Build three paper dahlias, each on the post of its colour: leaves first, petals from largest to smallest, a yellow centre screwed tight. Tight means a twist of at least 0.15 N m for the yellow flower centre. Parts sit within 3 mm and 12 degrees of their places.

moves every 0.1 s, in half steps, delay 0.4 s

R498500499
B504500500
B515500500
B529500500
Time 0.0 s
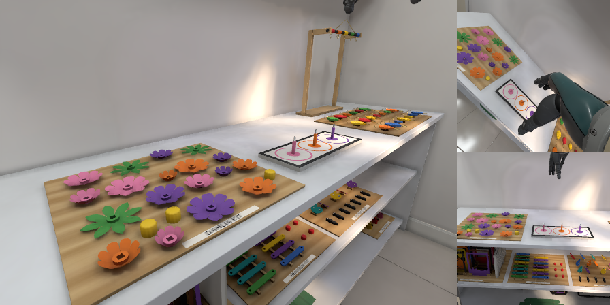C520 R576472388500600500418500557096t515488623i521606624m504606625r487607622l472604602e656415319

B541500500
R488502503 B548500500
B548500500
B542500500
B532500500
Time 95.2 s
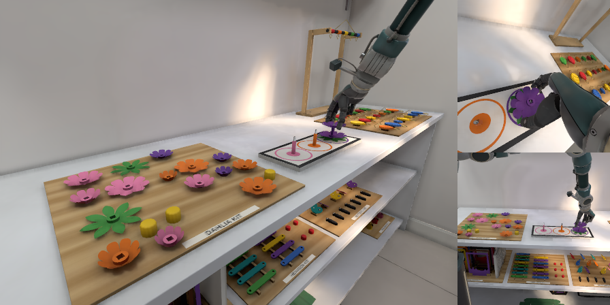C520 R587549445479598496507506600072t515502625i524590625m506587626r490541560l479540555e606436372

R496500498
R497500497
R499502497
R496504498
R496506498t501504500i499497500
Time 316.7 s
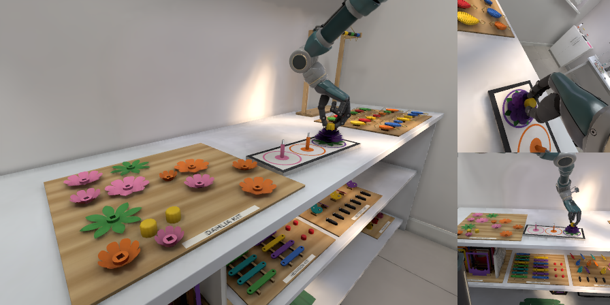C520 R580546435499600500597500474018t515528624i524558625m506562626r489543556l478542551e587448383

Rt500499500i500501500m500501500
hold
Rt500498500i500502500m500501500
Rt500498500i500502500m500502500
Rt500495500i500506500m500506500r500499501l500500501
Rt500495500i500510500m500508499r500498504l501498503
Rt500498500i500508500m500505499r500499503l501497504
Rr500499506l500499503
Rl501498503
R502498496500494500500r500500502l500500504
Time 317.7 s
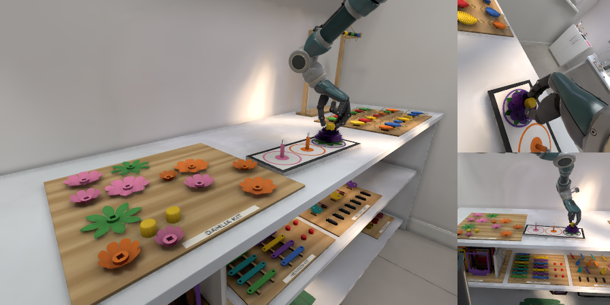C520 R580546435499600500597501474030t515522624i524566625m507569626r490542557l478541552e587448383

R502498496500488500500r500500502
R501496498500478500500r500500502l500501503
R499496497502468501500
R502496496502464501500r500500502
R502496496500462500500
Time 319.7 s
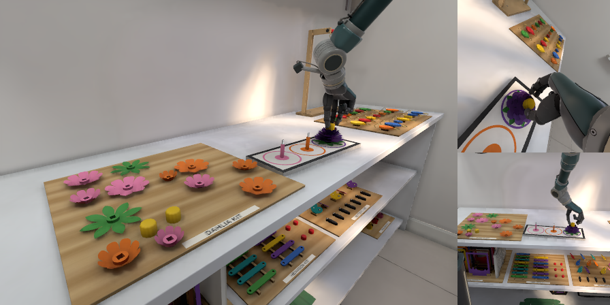C520 R580546435500600499568501573034t515522624i524571625m507571625r490540566l479539560e600434377

R502498496502464501500
R499498497502462501500
R499498497500462500500
R499498497500462500500
R499498497499462502500
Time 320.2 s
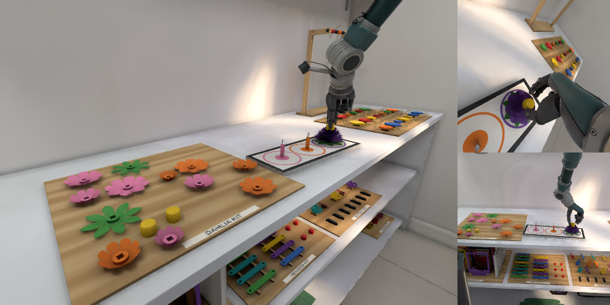C520 R580546436500600499541501591034t515522624i524571625m507571625r490540566l479539560e602431376

R499498497499462502500
R500498500502462501500
R501498498502464501500
R499498497500464500500
R498498499500462500500
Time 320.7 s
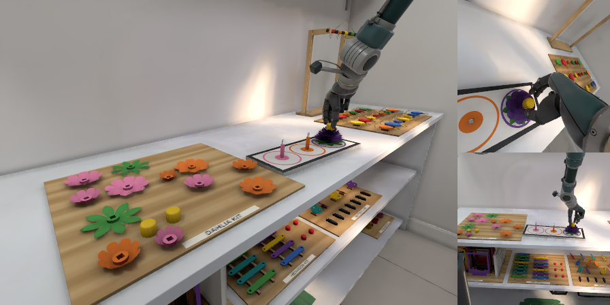C520 R580546435500600499503501600034t515522624i524571625m507571625r490540566l479539560e605428374

R498500499500462500500
R499500497500472500500
R497498497500482500500
R497496497
hold
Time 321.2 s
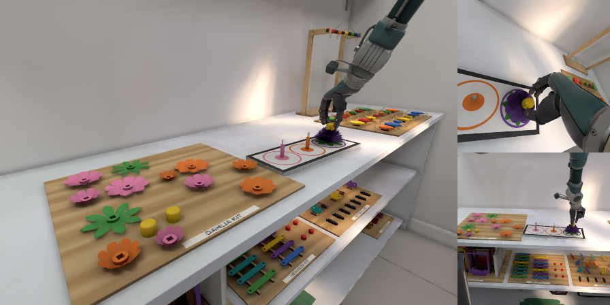C520 R580546436500600499469501595034t515522624i524571625m507571625r490540566l479539560e607429371

hold
hold
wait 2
R494494499
R492494499
R493494497500498500500
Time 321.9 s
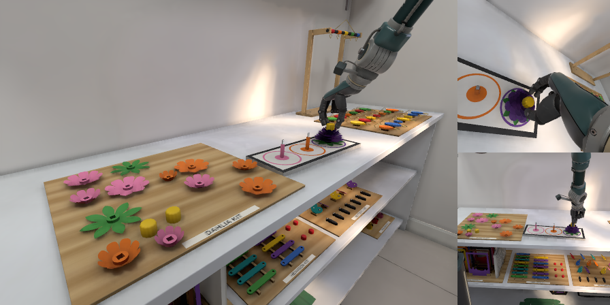C520 R580547436500600499461501592034t515522624i524571625m507571625r490540566l479539560e609431370

hold
hold
R499496497500504500500t500499500i500501500
R499496497500508500500t500497500i500504500m500503500
R496496494500514500500
R497496492503520499500
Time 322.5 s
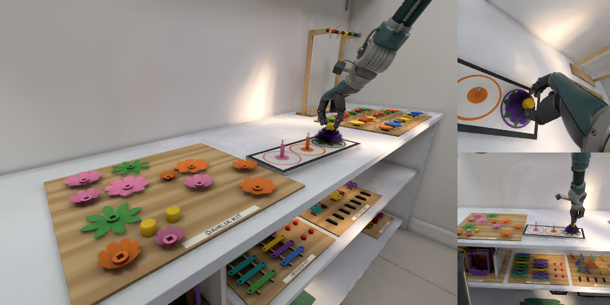C520 R579546436500600499461501592034t515522624i524571625m507571625r490540566l479539560e609431370

R497498492503522499500
R498498495500524500500
R497500497500524500500
R497500497500522500500
R497500497500522500500
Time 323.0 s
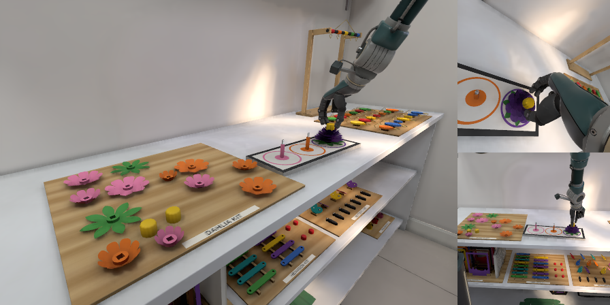C520 R580546435500600500472500596040t515520624i524574626m507574625r490540566l479539560e607428372

R499498497501524498500
R500500496501524498500
R500500496500522500500
R501500498500516500500
R500498500500510500500
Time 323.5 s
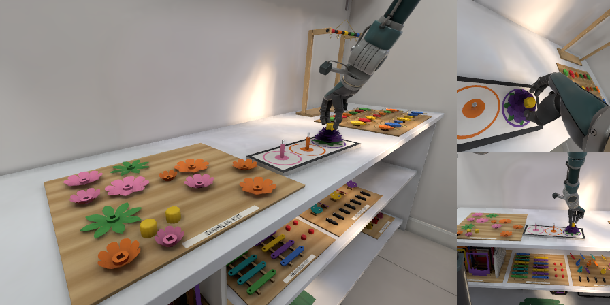C520 R579546435500600500493500600040t515520624i524574626m507574625r490540566l479539560e605427374

hold
hold
hold
hold
hold
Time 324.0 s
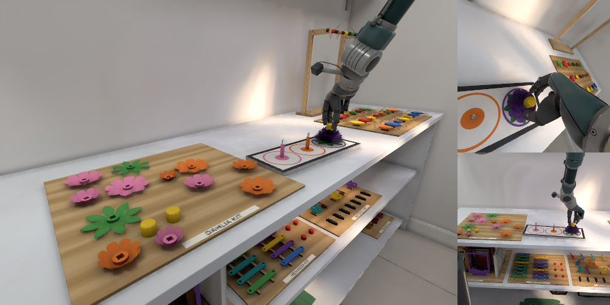C520 R579547434500600500508500600040t515520624i524574626m507574625r490540566l479539560e604428374

R503500497
R503502497
hold
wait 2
R498498499t500505500i500496500m500496500
R496498500t500506500i500494500m500495500
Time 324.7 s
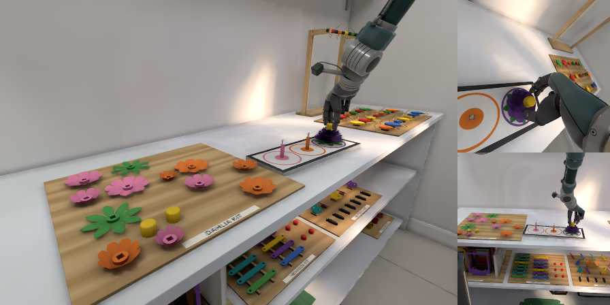C520 R580547434500600500508500600040t515520624i524574626m507574625r490540566l479539560e604428374

Rm500495500
Rt500505500i500494500m500495500
Rt500504500i500494500m500495500
Rt500504500i500494500m500495500
Rt500499500i500494500m500495500
Rt500499500i500494500m500495500
Rt500504499i499498499m500499499
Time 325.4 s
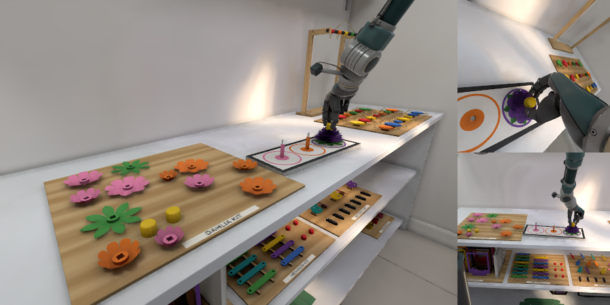C520 R579547435500600500508500600028t515526624i524568626m507569625r490540566l479539560e604428374

Rt501511497i499497498m500498498r500500499l500500498
Rt502516496i499495498m499496498r500500497
R501498498t502516496i499493498m499494498l501500497
R502498501r500500497
R504498506r500500497l501501498
R506498507t501513496m500494497l501500498
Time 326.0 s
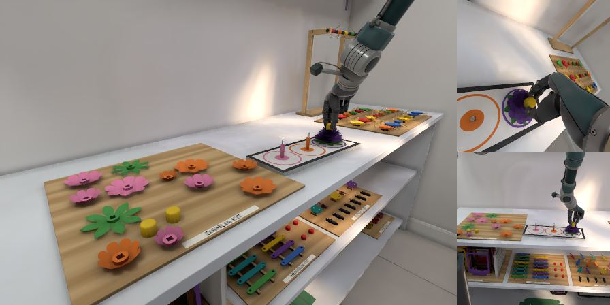C520 R579547435500600500508500600020t515528624i524562625m507564625r490540565l478539559e604428374

R507498508r500500497l500500498
R506498507
R507498508t501514496m500494498r500501497l500500498
R507498508
R506498507r500501498l500501498
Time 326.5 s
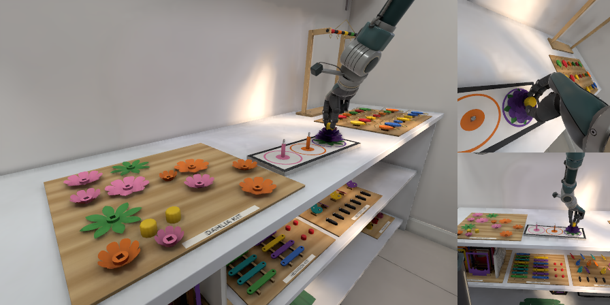C520 R580547436500600500508500600019t515529624i524562625m506563625r490540561l479540555e604429374

R506498507
R507498508
R507498508r500501499l500501499
R506498507
R506498507
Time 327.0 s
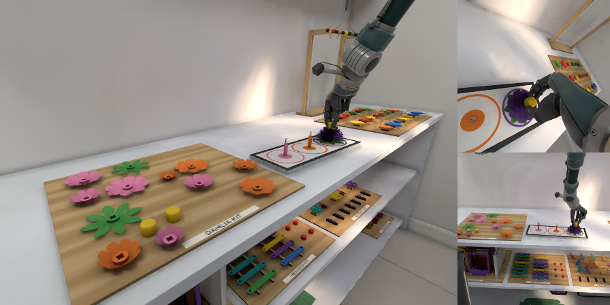C520 R582547439500600500508500600019t515529624i524562625m506563625r490541558l478540553e603429375

R506498507i498493498r500501499
R506498507
R506498507
R507498508
R507498508
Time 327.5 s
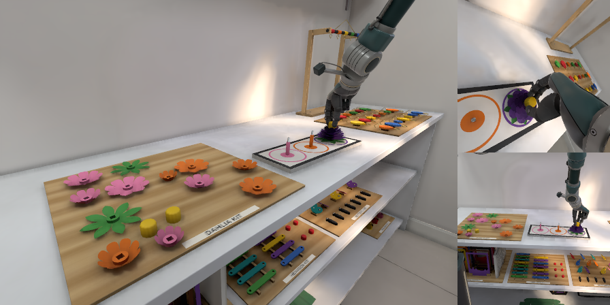C520 R584547441500600500508500600019t515529624i524562625m506563625r490542557l478541551e603430375

R506498507
R506498507
R504498506
R503498503
R503498499
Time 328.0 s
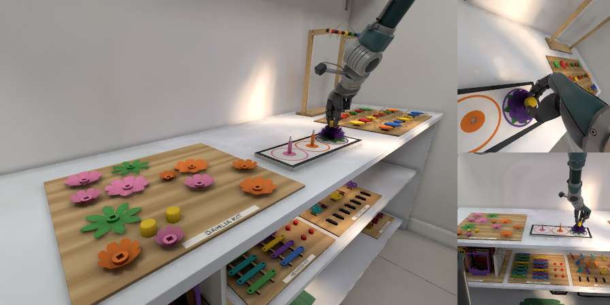C520 R585547444500600500508500600019t515529624i524562625m506563625r490542556l478542551e603430375

hold
hold
hold
hold
Rt500513497r500501500
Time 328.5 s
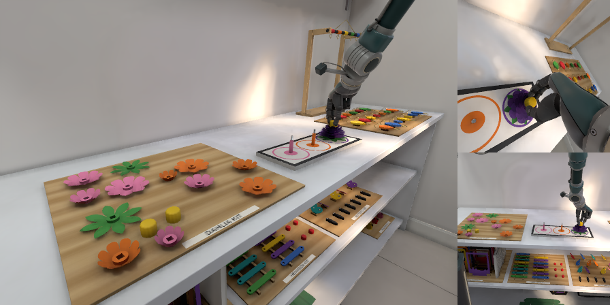C520 R586547445500600500508500600019t515529624i524562625m506563625r490542556l478542551e602431376

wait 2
R502498496500506500500
R502498496501512498500t501511497i499494498m500495498
R500498496502522501500t501510497
R499498497502532501500i499495498m500496498
R499498497500536500500t502509498
R500498496500536500500i499496499m500496499
R502498496500536500500
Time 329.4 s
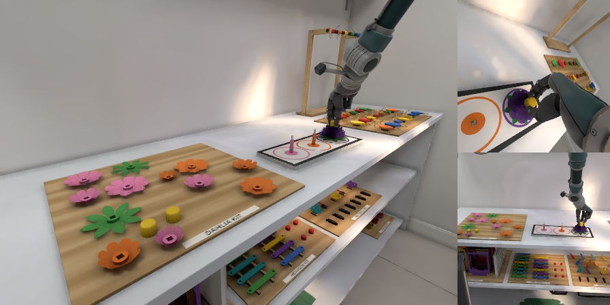C520 R587547445501600500514500599019t514529624i524562625m506563625r490543556l478542551e602431376

R499498497500538500500t502508498
R499498497500538500500
R499498497500536500500
R500498496498536499500
R500498496498536499500
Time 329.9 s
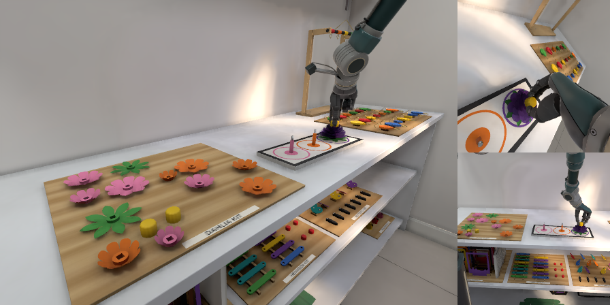C520 R587547445500600500546500589019t514529624i524562625m506564625r490543556l478542551e600434377

R499498497500536500500t502508498
R499498497500536500500
R499498497500538500500
R500498496501538498500
R500498496501536498500
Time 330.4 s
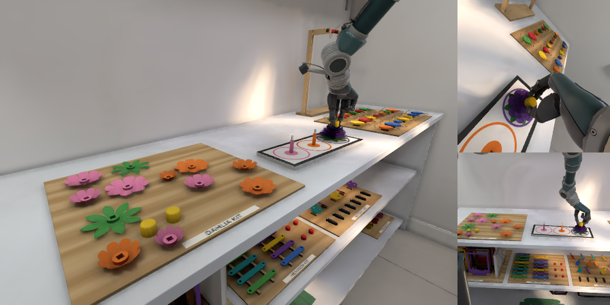C520 R587547445500600499573500568019t513529624i524562625m506564626r490543556l478542551e597438379

R499498497500536500500
R499498497500536500500
R499498497500536500500
R500498496500536500500
R500498496500538500500t503508498
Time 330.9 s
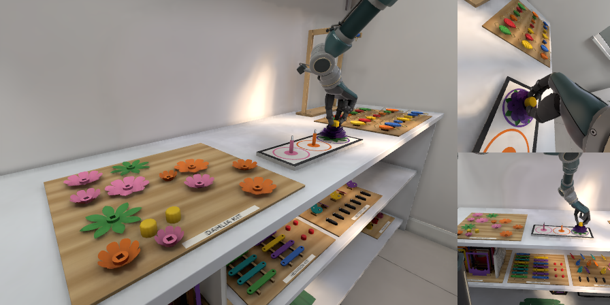C520 R587547445501600500590499543019t514529624i524562626m506564626r490543556l478542551e594442380

R500498496500538500500
R499498497500536500500
R501498498500536500500
R502498496500536500500
R502498496500536500500
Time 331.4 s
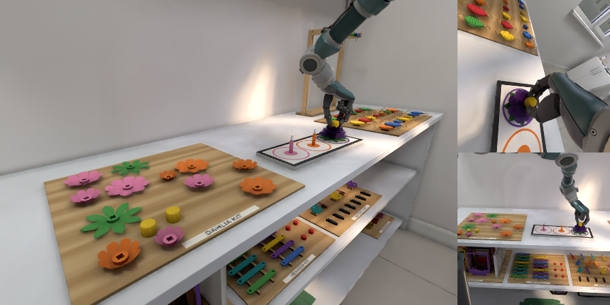C520 R587547445501600499600500510019t514529624i524562626m506564626r490543556l478542551e589447382

R502498496500536500500
R500498496502538501500
R500498496500536500500
R500498496500526500500
R500498496500516500500
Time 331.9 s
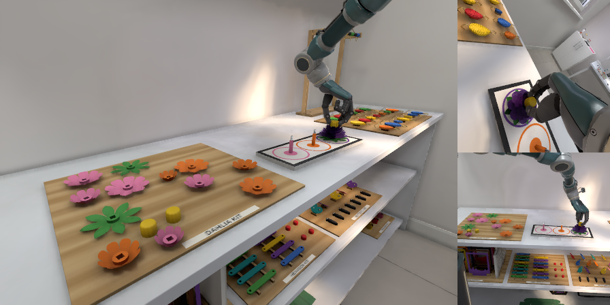C520 R587547445500600499597500476019t514529624i524562626m506564625r490543556l478542551e583454384

hold
hold
hold
Rt501504499i499497499m500498499
Rt500501500i500500501m500499500
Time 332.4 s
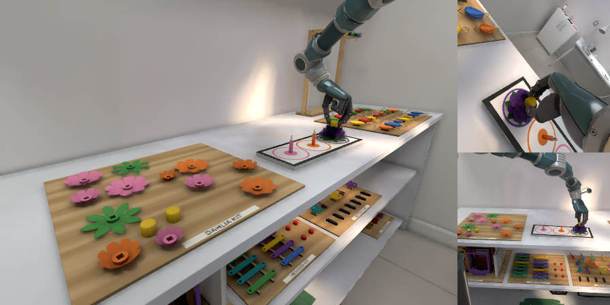C520 R587547445500600499587500450019t514529624i524562626m506564625r490543556l478542551e575459385

Rt500499500i500501500m500501500
Rt500498500i500502500m500502500
Rt500498500i500502499m500503500
Rt500497500i500503500m500503500
Rt501492500i500510500m500508500r500498503l500499501
Rt501493500r500497504l501497503
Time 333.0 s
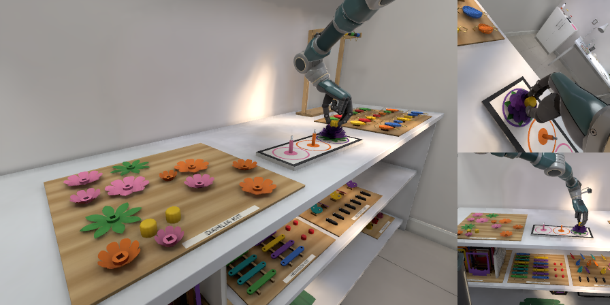C520 R587547445500600499587500450022t514527624i524564626m506565626r490543556l478542551e575459385

Rr500498506l501498505
hold
Rl500500502
Rr500500502l500500502
Rr500500502
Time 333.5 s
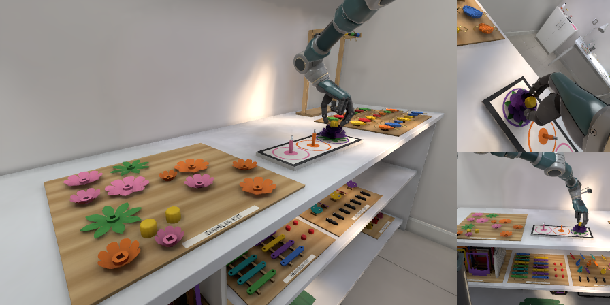C520 R587547445500600499587500450038t515520624i524573626m506573626r490541559l478539553e575459385

hold
Rr500500502l500500502
hold
Rr500500502
R500496496500498500500
R500496496500492500500
R500496496503482499500
R501496494503470499500
R501496494500464500500
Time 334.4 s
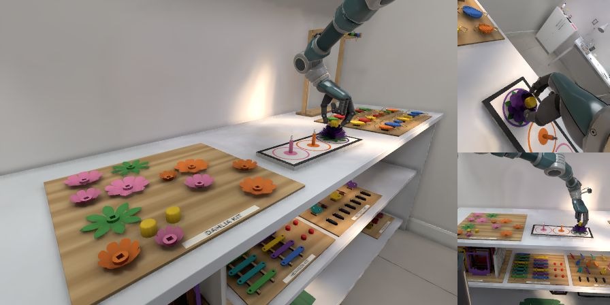C520 R587547445500600499587500450040t515519624i524575626m506574626r490540566l478539559e575459385

R500496496500462500500
R499496497500460500500
R500498496500460500500
R502498496499462502500
R501498498500462500500
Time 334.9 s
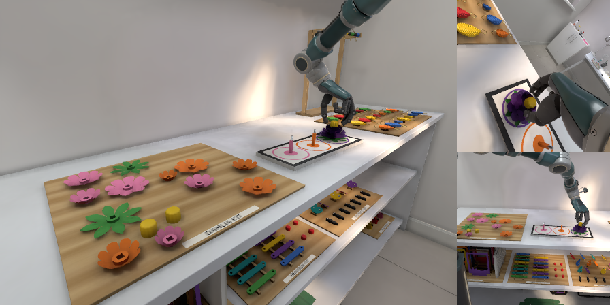C520 R587547445500600499596499472040t515519624i524575626m506574626r490540566l478539559e581455384

R501496498500460500500
R499496497500460500500
R502496496500462500500
R500498496500462500500
R499498497502460501500
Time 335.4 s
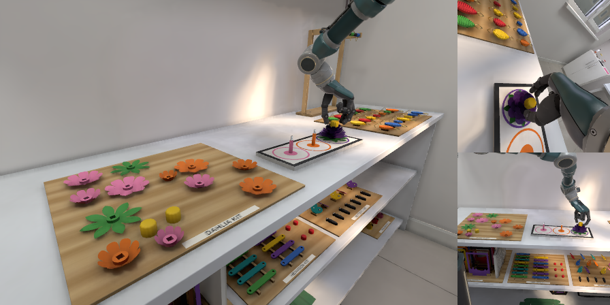C520 R587547445501600499599499512040t515519624i524575626m506574626r490540566l478539559e590447382

R499498497502460501500
R500498496499462502500
R502498496500462500500
R501498498500460500500
R499500497500460500500
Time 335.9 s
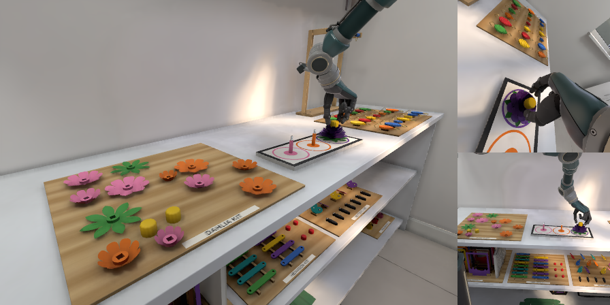C520 R587546445501600500590499544040t515519624i524575626m506574626r490540566l478539559e594442380

R501498498502462501500
R501498498502462501500
R502498496500460500500
R500498496500460500500
R499498497500462500500
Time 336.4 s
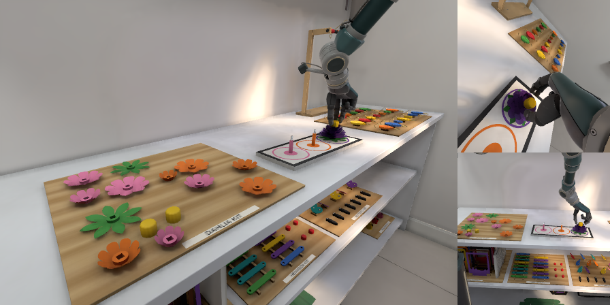C520 R587547445501600500566499576040t515519624i524575626m506574626r490540566l478539559e599436378

R499500497499462502500
R499500497499460502500
R502498496502460501500
R502498496502468501500
R499500497500478500500
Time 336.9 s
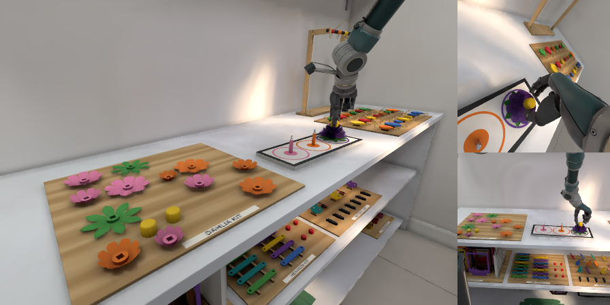C520 R587547445501600500538500593040t515519624i524575626m506574626r490540566l478539559e600432377

R499500497500488500500
hold
hold
hold
hold
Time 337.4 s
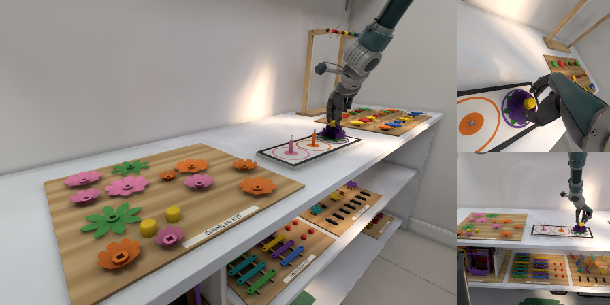C520 R587547445501600500509500600040t515519624i524575626m506574626r490540566l478539559e601430376

hold
R498498499
hold
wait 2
R501500494t500505500i500494499m500494499
R500500491
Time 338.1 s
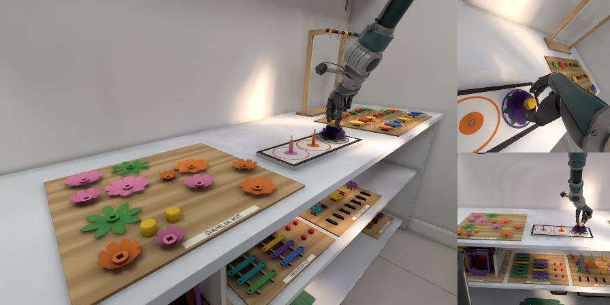C520 R587547446500600500509500600040t515519624i524575626m506574626r490540566l478539559e601430376

Ri500494500m500495500
R500498496t500504500i500496500m500496500
Ri500496500m500496500
Rt500503500i500495500m500495500
Rt500504500i500496500m500496500
Rt500504500i500496500m500495500
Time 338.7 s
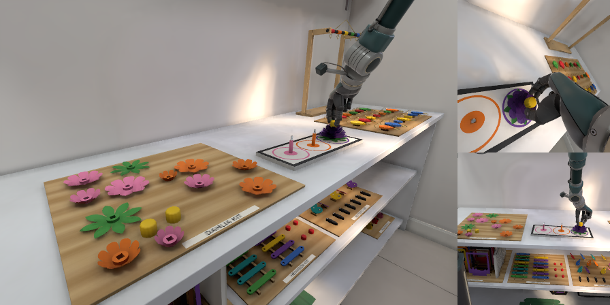C520 R587547445500600500509500600030t515524624i524568625m506568625r490540566l478539559e602430376

Rt500499500i500495500m500501500
Rt500502500i500499500m500499500
Rt500506498i499498499m500497498r500500498l500500499
R500500496t500507499i499499499r500500497l501500497
Rt500505499m500497499
Rt500505499i500498499r500500497
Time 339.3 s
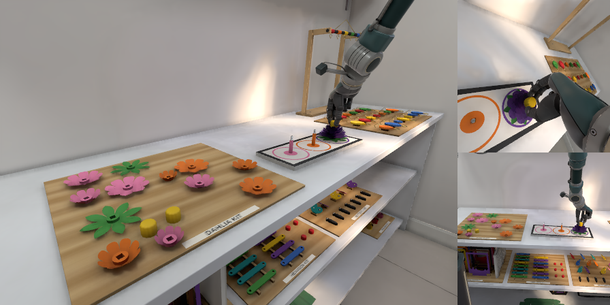C520 R587547445500600500509500600022t515526625i524562626m506564626r490540566l478539559e602430376

R501498498500504500500r500500497l500500498
R501500498500512500500m500496499
R501500498500522500500r500500497l500501498
R501498498500532500500
R501498498500536500500
R501500498501536498500t501506499i499498500m500497499r499501499l500501499
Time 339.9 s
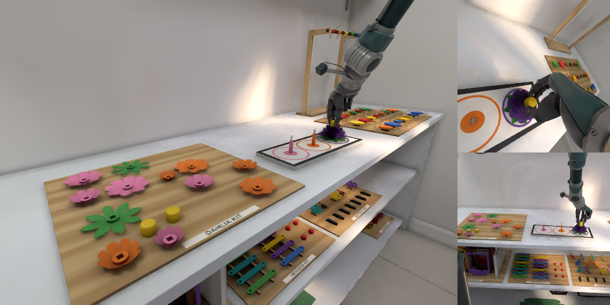C520 R587547445500600500511500599020t515528624i524563625m506564625r490540562l479539556e601430376

R499498497501536498500
R499498497500538500500
R501500498500538500500
R501500498500536500500
R499500497500536500500
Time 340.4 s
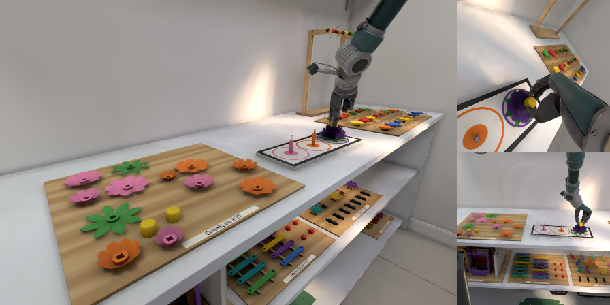C520 R587547445501600500540500592020t515528624i524562625m506563625r490541559l479540554e600433377

R499500497500536500500r500501499
R499500497500536500500
R499500497500536500500t502507498l500500499
R499500497500536500500
R499500497500538500500m500496498
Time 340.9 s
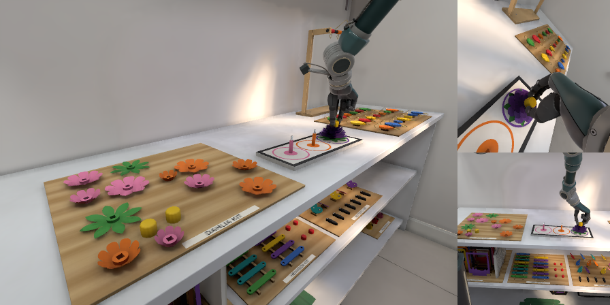C520 R587547445500600500569500573020t515528624i524562625m506563625r490541559l478541553e598437378

R499498497500538500500t502508498i500497499r500500499
R499498497500536500500m500495498r500501499l500501499
R501498498500536500500r500501498
R501498498500536500500t502506499m500496499
R501498498501536498500t502507498i499497499
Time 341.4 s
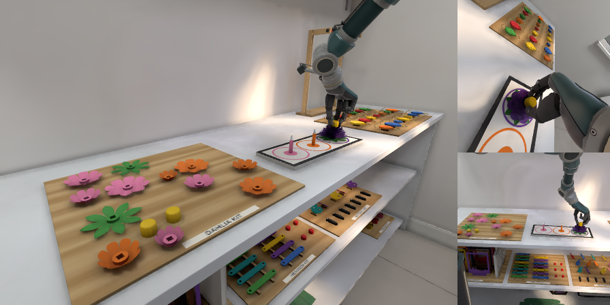C520 R587547445500600500589500545020t515528624i524562625m506564625r490542558l478541553e595443380

R499498497501536498500t502505499i499498500r500500501
R499498497500536500500l501499501
R501500498500538500500r500499501
R499500497500538500500r500499501
R499498497500536500500
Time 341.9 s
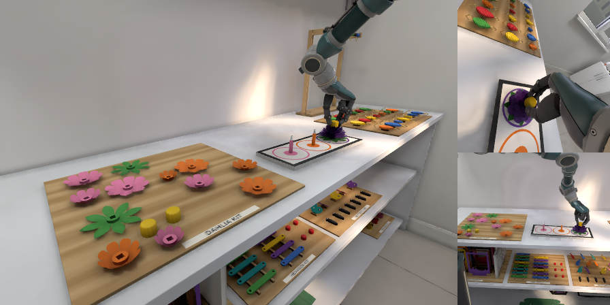C520 R587547445501600500599499513020t515528624i524562625m506564625r490543556l478542551e590449382

R501498498500536500500t501507499i499497499
R501498498500536500500r500501499
R499498497500536500500t501508498m500495498l500501499
R500498496500534500500
R500498496500526500500r500501499
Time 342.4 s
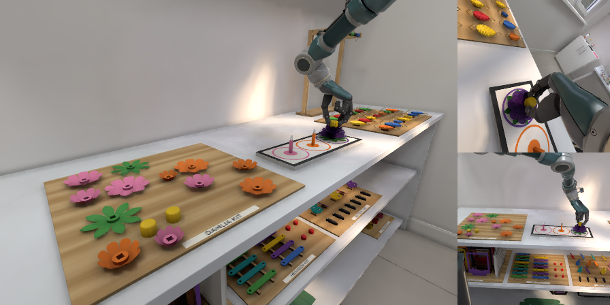C520 R587547445500600499598499479020t516528624i524562626m506563625r490542558l478541552e583455383

R500498496500516500500
R500498496502508501500
hold
R501498494
hold
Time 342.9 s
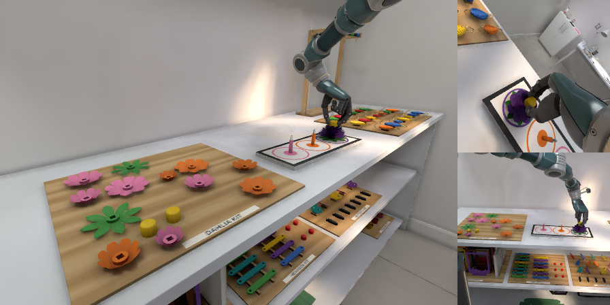C520 R587547445500600499588499452020t515529624i523562625m506564625r490543557l478542552e575461384

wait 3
R501498494
hold
hold
Rt501504499i500498499m500498499
Rt499500500i500500501m500500501
Rt500499500i500501500m500501500
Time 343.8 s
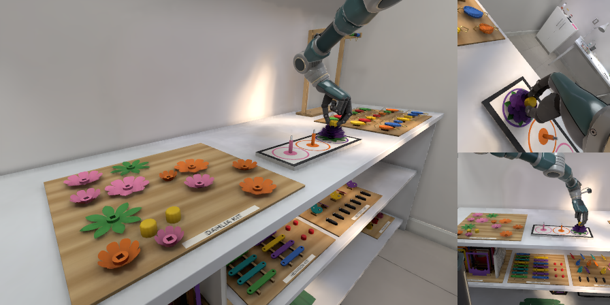C520 R587547445500600499587500450020t515528624i523562625m506563625r490543557l478542551e575461384

R501498494t500498500i500502500m500502500
Rt500498500i500503500m500503500
Rt500497500i500504500m500503500
Rt500492500i500511500m500508500r500498503l501498502
Rt500491500i500512500m500508500r500499504l500499503
Rt500496500i500506500r500498506l500499504
